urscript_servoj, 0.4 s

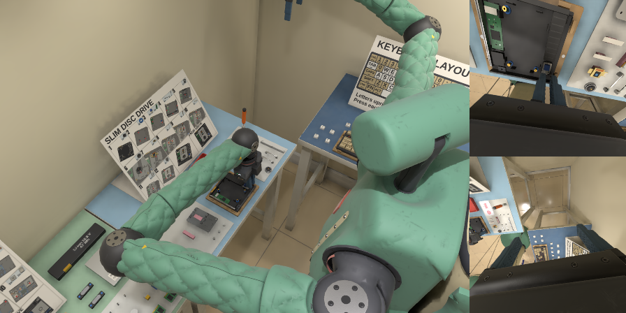R joints -27 88 54 105 95 -116 14, 543 -718 1225, 0 0 -100, 0 -100 0, 110. L joints 75 8 -97 113 -99 86 -81, 467 -210 837, -14 2 -99, -12 -99 0, 10. Torso joints 669. Camera 174 535 1978, 27 -57 -78, -90 -44 0
servoj([-0.4705, 1.5291, 0.9422, 1.8269, 1.6526, -2.0311, 0.2470]) # right
rq_move(0) # right
servoj([1.3175, 0.1383, -1.6882, 1.9697, -1.7323, 1.5060, -1.4167]) # left
rq_move(233) # left
set_torso([0.669])

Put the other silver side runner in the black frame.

servoj([1.3285, 0.0395, -1.6791, 1.8929, -1.7448, 1.5130, -1.3858]) # left
rq_move(232) # left
